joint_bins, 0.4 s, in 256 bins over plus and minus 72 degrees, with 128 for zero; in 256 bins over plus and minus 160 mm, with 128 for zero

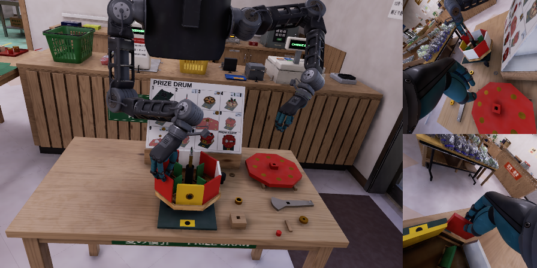R joints 12 4 -39 99 -27 -107 85, 470 -111 961, 0 -1 -100, 56 -83 0, 3, tips 16 36 124, 24 54 126, 6 54 125, -10 43 56. L joints 45 110 -85 128 125 -30 -76, 282 389 1042, 0 0 -100, -48 88 0, 16, tips 15 -31 124, 24 -62 125, 6 -62 125, -10 -40 66. Torso joints 528. Base. Camera 1193 -191 1516, -85 22 -47, 20 97 10

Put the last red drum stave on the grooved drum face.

128 127 127 127 127 128 129 0 128 128 128 128 128 128 128 128 128 128 128 128 128 128 128 128 128 128 128 42 128 128 128 128 128 128 128 128 128 128 128 128 128 128 128 128
